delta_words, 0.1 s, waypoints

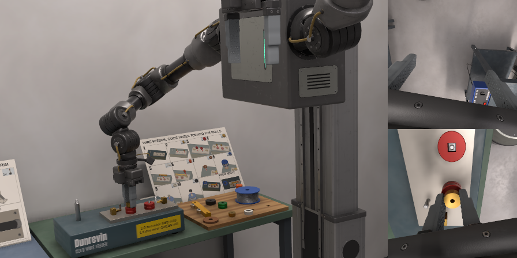R -241 526 1676, 0 100 0, 68 0 -74, 23. L 93 31 859, 0 100 0, 41 0 -91, 110. Base. Camera 1417, -1 17 99, 100 5 0

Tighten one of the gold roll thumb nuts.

R right 3 up 18 away 3 tipaway 0 open 12 L right 0 B500500500
